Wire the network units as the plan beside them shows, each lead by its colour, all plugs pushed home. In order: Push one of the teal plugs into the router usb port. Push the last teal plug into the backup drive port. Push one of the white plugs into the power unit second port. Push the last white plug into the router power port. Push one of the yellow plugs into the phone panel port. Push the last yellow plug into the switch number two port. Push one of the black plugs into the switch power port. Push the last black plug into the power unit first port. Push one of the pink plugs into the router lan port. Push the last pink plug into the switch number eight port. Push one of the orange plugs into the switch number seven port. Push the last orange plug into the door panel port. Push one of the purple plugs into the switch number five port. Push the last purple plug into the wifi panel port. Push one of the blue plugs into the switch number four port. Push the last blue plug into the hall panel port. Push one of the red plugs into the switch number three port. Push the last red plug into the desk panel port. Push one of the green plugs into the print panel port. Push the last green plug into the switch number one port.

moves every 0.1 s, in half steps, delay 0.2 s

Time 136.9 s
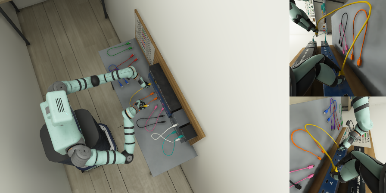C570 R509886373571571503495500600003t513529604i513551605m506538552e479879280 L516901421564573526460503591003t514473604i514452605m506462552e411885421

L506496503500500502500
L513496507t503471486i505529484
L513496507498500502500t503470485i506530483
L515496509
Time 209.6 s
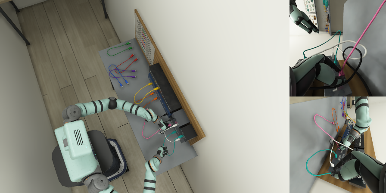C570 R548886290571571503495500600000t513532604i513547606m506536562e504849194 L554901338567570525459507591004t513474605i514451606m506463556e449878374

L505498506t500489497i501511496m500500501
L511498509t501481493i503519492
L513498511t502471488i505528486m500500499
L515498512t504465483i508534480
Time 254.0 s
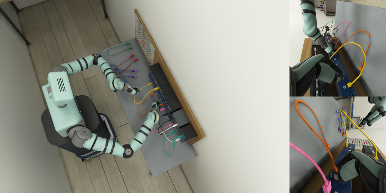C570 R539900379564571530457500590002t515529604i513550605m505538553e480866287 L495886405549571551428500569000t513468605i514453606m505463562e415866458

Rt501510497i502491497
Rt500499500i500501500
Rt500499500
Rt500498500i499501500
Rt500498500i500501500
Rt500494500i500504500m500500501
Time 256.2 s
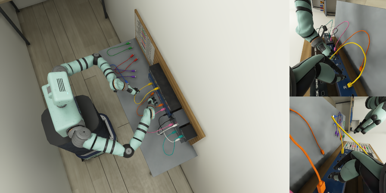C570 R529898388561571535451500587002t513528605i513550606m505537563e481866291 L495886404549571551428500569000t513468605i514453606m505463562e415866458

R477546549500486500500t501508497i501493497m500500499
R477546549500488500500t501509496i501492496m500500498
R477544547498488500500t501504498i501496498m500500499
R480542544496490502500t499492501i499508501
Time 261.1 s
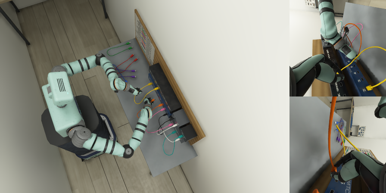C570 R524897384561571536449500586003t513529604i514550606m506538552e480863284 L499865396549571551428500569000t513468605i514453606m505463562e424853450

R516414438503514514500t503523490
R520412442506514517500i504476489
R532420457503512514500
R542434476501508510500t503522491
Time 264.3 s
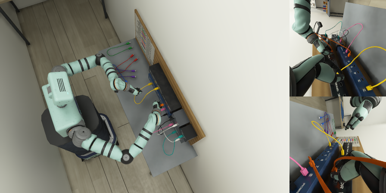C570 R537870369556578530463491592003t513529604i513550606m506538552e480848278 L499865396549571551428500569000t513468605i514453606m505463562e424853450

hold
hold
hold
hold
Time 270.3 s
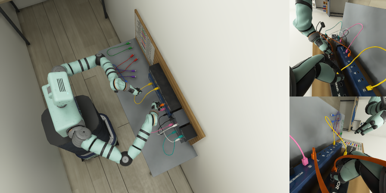C570 R538870369572561533453506588004t514528605i514550606m506538552e479850275 L499865395549571551428500569000t513468605i514453606m505463562e424853450

R496496500504504502500t501511496i501490496
R496496500510506503500i501490497
R496496500512508503500t501510497
R496496502512508503500t501512496i502488496
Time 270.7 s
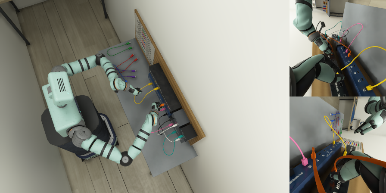C570 R538870369572561534456503590004t514528605i513550606m506538552e479851274 L499865396549571551428500569000t513468605i514453606m505463562e424853450

R496498502512508503500t501513496i502486495
R498498502512508503500i502487495
R502496504508506503500
R507496505504504502500t500513496
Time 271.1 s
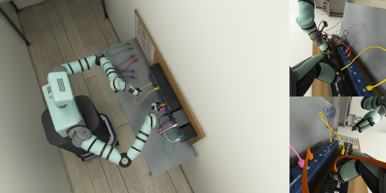C570 R538870369572559535462493592004t514528605i513550606m506538552e477853272 L499865396549571551428500569000t513468605i514453606m505463562e424853450

R509496507
R509496505
R506498503t500516494i503484494
Rt499518493i504481492
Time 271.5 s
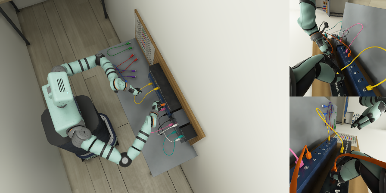C570 R539870370572559535463491592003t516528605i513550606m506538552e478853274 L498865395549571551428500569000t513468605i514453606m505463562e424853450

Rt499520492i504478491
Rt499522491i502475489
Rt499525489i499473486
Rt500525489i503471486
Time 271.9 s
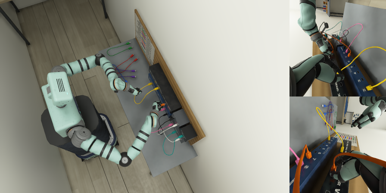C570 R540870370572559535463491593002t516530604i516551606m506538552e478854274 L499865395549571551428500569000t513468605i514453606m505463562e424853450

hold
Rt500524489i505472486
Rt499523490i505473487
R502498500t499521491i505475488
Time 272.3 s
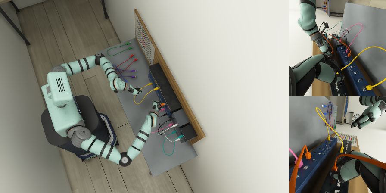C570 R539870370573559535463491592002t516530604i513551606m506538552e478854274 L499865396549571551428500569000t513468605i514453606m505463562e424853450

R498498498t499520492i505476489
R491498495t498520492
R487498495t498519492
R485496495t499518493i504479491
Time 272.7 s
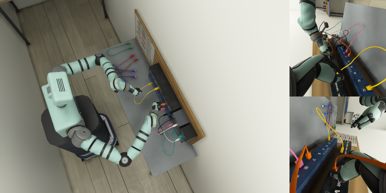C570 R539870370573559535463491593003t514529604i513551606m506538552e478853273 L499865396549571551428500569000t513468605i514453606m505463562e424853450

Rt500511496i503486495
R492496501t501509497i502489496
hold
Rt502511497i501488496
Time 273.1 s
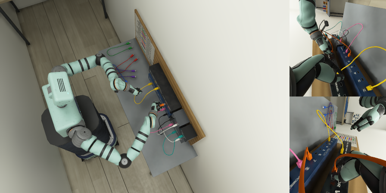C570 R537870369573559535463491593004t512528604i514550606m506538552e477853272 L499865395549571551428500569000t513468605i514453606m505463562e424853450

Rt502513496i502487496
Rt502514496
Ri502487495
R498494502502500502500t502513496
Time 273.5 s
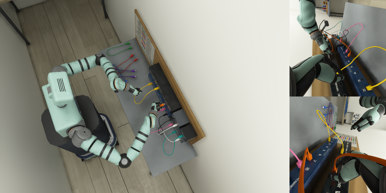C570 R538871369573559535463491593004t512528605i514550606m506538552e477853272 L499865396549571551428500569000t513468605i514453606m505463562e424853450

R502494502502500504500
R504494504t502512496i501488496
R507496505
R509496507t503513496
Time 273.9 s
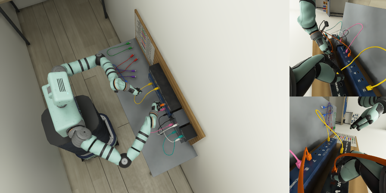C570 R538870369571560536463489592004t512528605i513550606m506538552e477853273 L499865395549571551428500569000t513468605i514453606m505463562e424853450

R507496505
Rt502514496i502486495
Rt502516495i503484494
Rt502518493i503481492
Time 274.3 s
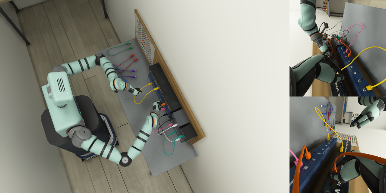C570 R540870370572560536463489592004t513528605i513550606m506538552e478854274 L499865395549571551428500569000t513468605i514453606m505463562e424853450

Rt503520492i504479491
Rt503522491i504478490
Rt503524490i505476489
R502498504t504530485i506470483
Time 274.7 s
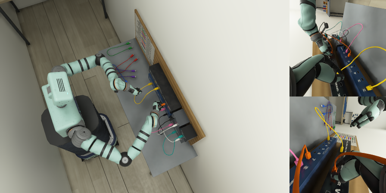C570 R540870370572560536463489592003t513528604i513550606m506538552e478854274 L499865395549571551428500569000t513468605i514453606m505463562e424853450

R509498505t505532484i507469482
R513496507i507468482
R515496507
R519496508
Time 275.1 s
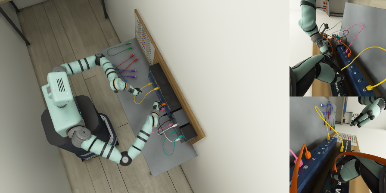C570 R541870371571560536463489592002t513529604i513549605m506538552e479854276 L499865395549571551428500569000t513468605i514453606m505463562e424853450

R523498510502502500500
R521498512 L502500504
hold
R511500505
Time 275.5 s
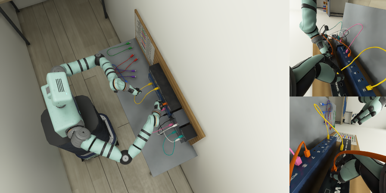C570 R543870371571560536463488592003t515528605i514549605m506538552e479855278 L498865395549571551428500569000t513468605i514453606m505463562e424853450

R502500502
R498498500
R498498500500500500500
hold
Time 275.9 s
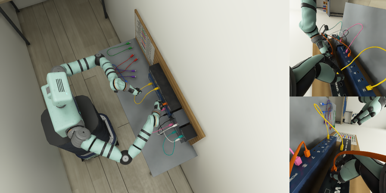C570 R542870371571560536464489592003t514528605i514549605m506538552e479855277 L499865396549571551428500569000t513468605i514453606m505463562e424853450

hold
Rt501519493i503481492 L473498513500496500500
Rt500502500i500498500 L446502526500494500500
Rt500499500i499501500 L425506538500492500500
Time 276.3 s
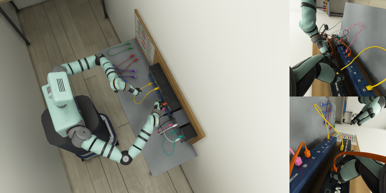C570 R542870371571560536463489592003t514528605i514549606m506538552e479855277 L497865397548571552427500568000t513468605i514453606m505463562e423854452

R498496502t500498500 L410508545500488500500
R498492502504502500500t500498499i499501499 L404508548500486500500
R496488500510504499500t500498499i500502499 L406508546500488502500
R494486499512506499500t499493499i499508499m500500502 L422506538500490502500
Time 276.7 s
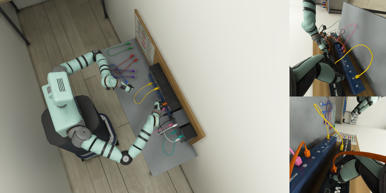C570 R543870371572560536464487592007t515525605i513551606m506538552e479855276 L479867406545570555422501563000t513468605i514453606m505463562e415856462

R492484497512506499500t498500500i500497500m500499510e497498490 L441504530500490502500
R492484497512504499500t499500500i500496500 L465500516
R492486499512504499500t499501500i500496500 L486498505
R494486503514504497500t499501500i500496500
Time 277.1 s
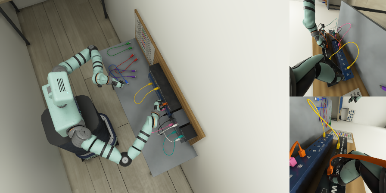C570 R542867371573556539467479592009t513523604i513552606m506537560e478855274 L466868412542571557419501559000t513468605i514453606m505463562e408856469

R490484505516502496500t501513497i502489496m500500499
R485486514513496493500t500502500i500498500m499500500
R480488524509492489500t500503501i500499501
R475492533505486487500t499500501i499503502m500500501
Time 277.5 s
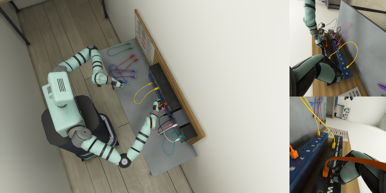C570 R540864372575549544467471590000t513530603i514544604m505537561e477857272 L466868412541571557419500558000t513468605i514453606m505463562e408855469

R473494535503482486500t500502501
R473498535500480484500t500505499i501495498
R473500535500480484500t502515495i503485494m500500498
R473498533500478484500t500503499i500498499m499500500
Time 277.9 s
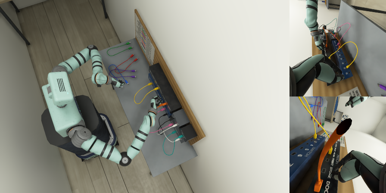C570 R535863380574540554453473584000t513530604i514546605m505537562e477863276 L466868412541571557419500558000t513468605i514453606m505463562e408855469

R471498533498476482500t501508497i501494497m500500499
R471498535498476482500t501514494i501488494m500500497
R471498535498478482500t501513495
R469498535498478482500i501489495
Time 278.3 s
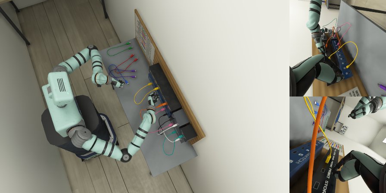C570 R530864387568531566436481575000t513534603i515542604m505537561e477870283 L466868412541571557419500558000t513468605i514453606m505463562e408855469

R469498535498476482500t502511496m500500497
R471498535498476482500t502510496i501491496
R473498535498478482500t501497502i499505502m500500504
R477498531496480484500
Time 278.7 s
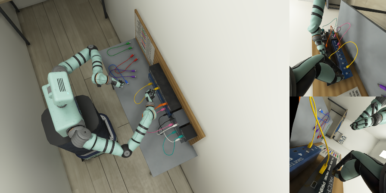C570 R524864395559524577422491562000t512535603i514542604m505537557e477874291 L466868412541571557419500558000t513468605i514453606m505463562e408855469

R482498524497484486500m500500505
R487498513499490492500
hold
hold
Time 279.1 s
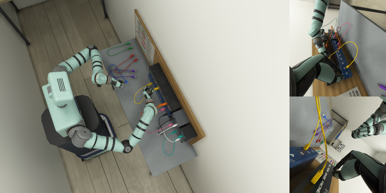C570 R520864401551519584415501552000t513532605i513547606m505537562e478874297 L466868413541571557419500558000t513468605i514453606m505463562e408855469

hold
hold
hold
R500496498
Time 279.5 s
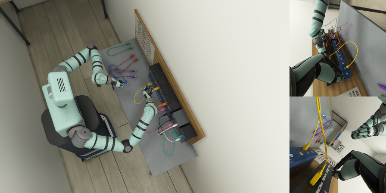C570 R520864401551519584415500552000t513532605i513547606m505537562e478874297 L466868412541571557419500558000t513468605i514453606m505463562e408855469

hold
hold
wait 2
Le499522494
Le500560478
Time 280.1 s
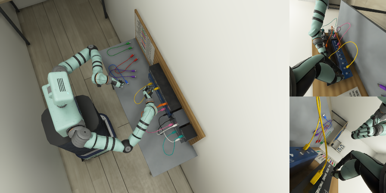C570 R520864401551519584415500552000t513532605i513547606m505537562e478874297 L466868412541571557419500558000t513468605i514453606m505463562e408855469

R496498500 L498498498e502588464
Le501596452
Le500594442
Le498572446
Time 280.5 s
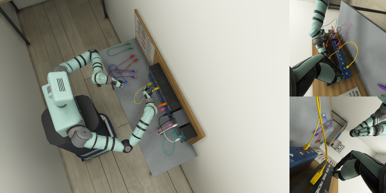C570 R520864401551520583415500552000t513532605i513547606m505537562e478874297 L466869412541571557419500558000t513468605i514453606m505463562e408872462

L496498500
hold
hold
hold
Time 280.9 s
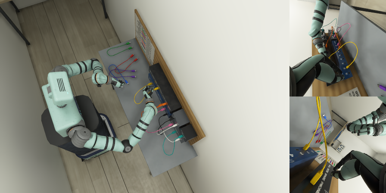C570 R520864401551519584415500552000t513532605i513547606m505537562e478874297 L466869412541571557419500558000t513468605i514453606m505463562e408881455

R494470499e510480495 L502514518500508500500t500503500i499497500
R485444493498502502500 L506530538500518500500t500509500i499492500
R462450480491508507500 L508544554500528500500t500513500i499488500
R442464468483514514500 L509552563500534500500
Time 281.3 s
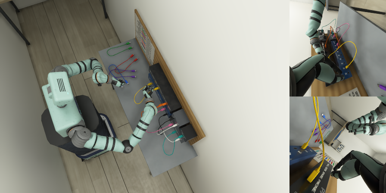C570 R519859400552520583415500553000t513532605i513547606m505537562e480870295 L468872416544571555423500563001t513471605i513451606m505463562e402883460

R433486459478516520500 L509558569500536498500e400524541
R431504457476518523500 L512560573500536498500e407518532
R433514457476518523500 L514560573500536500500e424506524
R435516456476518523500 L515558569500536500500
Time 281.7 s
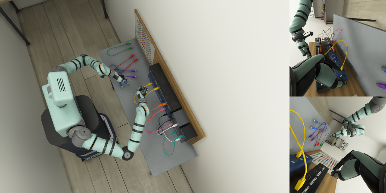C570 R504856390558542570424498565000t513532605i513547606m505537562e480857280 L471887433558571539445499583016t512481605i513441606m505463562e381888469

R435520456474520523500 L515558569500536498500
R437524456474520523500 L513558571500534498500
R435540456476520523500 L512558573500534498500e490498503
R437560458480522518500 L512560573500536498500e510504495
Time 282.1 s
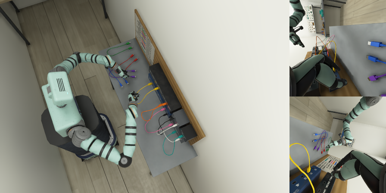C570 R492861382559560554434498575000t513532605i513547606m505537562e477845271 L474899446566571524465500594016t512481605i513441606m505463562e371886473

R448582467487522511500 L513560571502536500500e527504491
R461596474495520507500 L515558567502534500500
R471598475498518504500 L513546553502528500500
R475592474498516502500 L508530537502520500500
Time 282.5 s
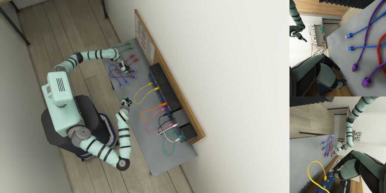C570 R481879374560570537447500585000t513532605i513547606m505537562e475850267 L477913461570571506492501600016t512481605i513441606m505463562e376887471

R480578478500514500500 L502514518
R482560486500512498500 L498502504
R489532493
R496508496
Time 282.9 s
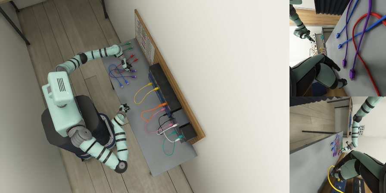C570 R478897370564571531457500590000t513532605i513547606m505537562e469865264 L479918466570571499501500600016t512481605i513441606m505463562e381886470

hold
hold
hold
hold
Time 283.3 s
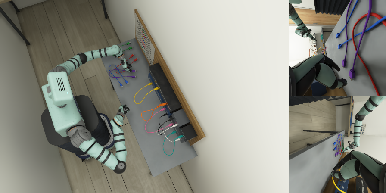C570 R477898370564571530457500590000t513532605i513547606m505537562e469866264 L479918466570571500500500600016t512481605i513441606m505463562e381886470

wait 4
L500496498
hold
L498496498
hold
L500506498
L504520500
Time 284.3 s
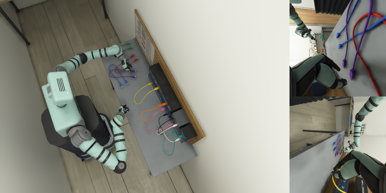C570 R477898370564571530457500590000t513532605i513547606m505537562e469866264 L479917466570571500500500600016t512481605i513441606m505463562e381886470

L506530499
L508532497
L508528497t500492500i500506500
L506524497
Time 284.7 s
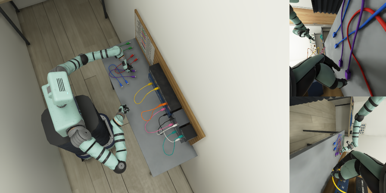C570 R477898370564571530457500590000t513532605i513547606m505537562e469866264 L481924466570571500500500600016t512481605i513441606m505463562e384888468

L502516498i500507500
Lt500494500i500507500
Lt500494500i500506500
Lt501494498i501506498
